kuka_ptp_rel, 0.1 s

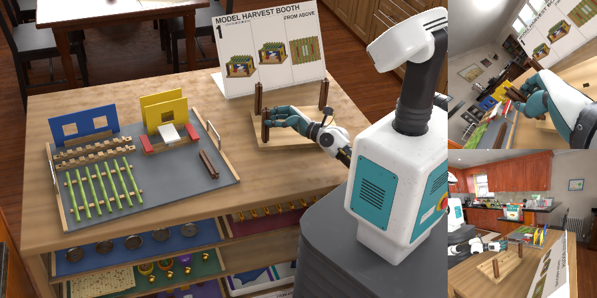R joints -2 5 115 40 -24 51, 536 -163 114, 61 79 -7, 79 -60 11, 15, tips 15 30 124, 20 60 126, 4 60 126, -12 59 122, -28 56 109. Torso joints 355. Base. Camera -366 791 1076, 59 -50 -64, -66 -75 -2

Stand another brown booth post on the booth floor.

PTP_REL {A1 -0.01, A2 -0.04, A3 -0.16, A4 0.24, A5 0.12, A6 -0.30}
GRIP(0.4)
